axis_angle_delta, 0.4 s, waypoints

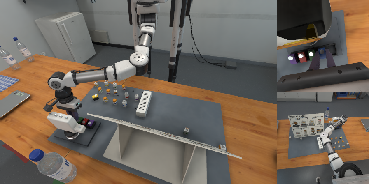R 863 -186 54, 19 3 -98, 14 -99 -1, 20. Base. Camera 1057 318 591, -63 -34 -70, -41 91 -8

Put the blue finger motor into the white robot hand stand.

position: 0.0 0.0 -0.2; rotation: 0.88 -0.35 -0.32 0.1; gripper: 3.5
base: 0.0 0.0 0.0
